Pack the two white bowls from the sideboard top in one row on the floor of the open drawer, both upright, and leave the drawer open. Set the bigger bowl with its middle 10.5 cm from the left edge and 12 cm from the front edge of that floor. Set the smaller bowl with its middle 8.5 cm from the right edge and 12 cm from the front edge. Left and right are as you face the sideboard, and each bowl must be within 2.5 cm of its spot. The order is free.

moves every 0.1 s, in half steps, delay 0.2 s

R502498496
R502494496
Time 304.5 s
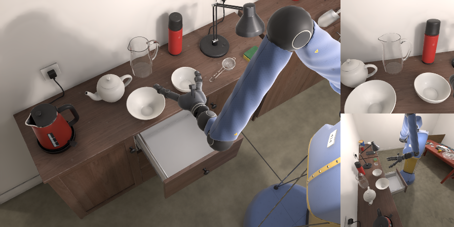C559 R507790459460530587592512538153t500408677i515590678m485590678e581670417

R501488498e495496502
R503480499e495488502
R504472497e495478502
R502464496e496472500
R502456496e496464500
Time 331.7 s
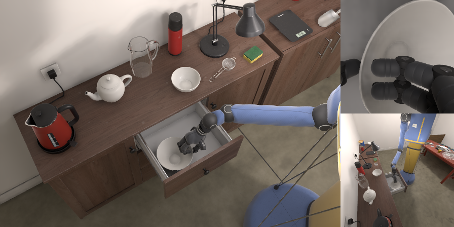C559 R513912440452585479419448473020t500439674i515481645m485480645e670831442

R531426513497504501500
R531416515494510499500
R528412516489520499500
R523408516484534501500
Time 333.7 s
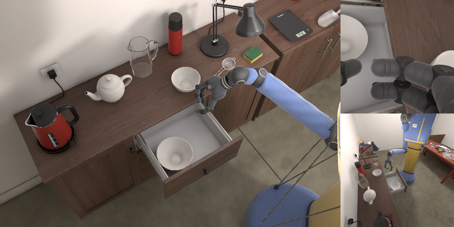C559 R529847482435576507477472593019t500439674i515481645m485480645e679830416

R497482583477550502500e464498514
R497482579479548501500e469500527
R499482575482546500500e475502537
R499484562484538501500e482504540
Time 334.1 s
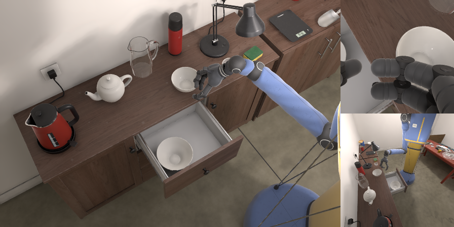C559 R529844500438577515511489599019t500439674i515481645m485480645e671830418

R499488548488528501500e492504543
R500492527496516500500e501502534
hold
hold
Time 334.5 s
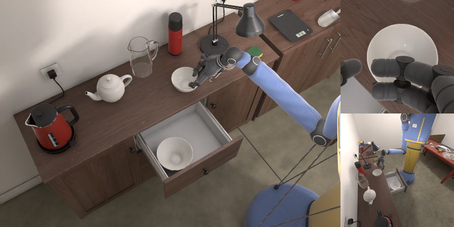C559 R528842512442579521535500594019t500439674i515481645m485480645e665830422

hold
R501496498i500500501m500501501
Rt500491501i500514515m500514514
Rt500471497i500552533m500555534
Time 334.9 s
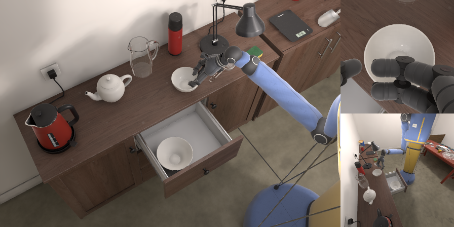C559 R528841513442579522536500593019t500439674i515481645m485480645e666830424

Rt500453489i500595530m500601529
Rt500455484i500613506m500619503
Rm500585487
hold
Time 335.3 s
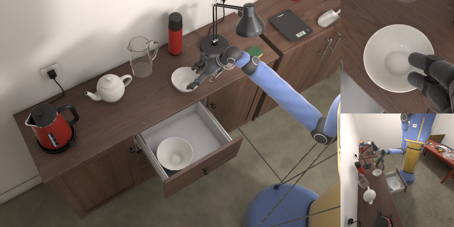C559 R528842513442579522536500593120t500404669i515544681m485548682e666830425

Rt500493495i500525486m500520488
hold
hold
R490512502497500492500t500504504i500497501m500496502
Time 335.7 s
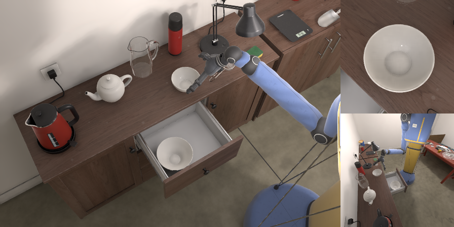C559 R528841513442579522536500593153t500383658i515612665m485614663e666830425

R479528507495500484500t500512511i500488508m500488508
R467540513491500478500m500488508
R464548514490500475500t500512510i500490507m500490507
R465546512493500479500t500506505i500492505m500492505
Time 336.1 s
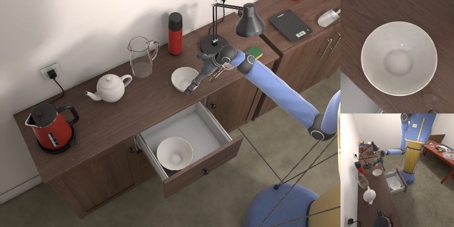C559 R526846514448583520536500593153t500388663i515610665m485611665e663830429

R473544509496500485500t500503502i500496502m500496502
R479538506497500492500t500508504i500492504m500492504
R485532504t500502501i500499501m500498501
R491518500
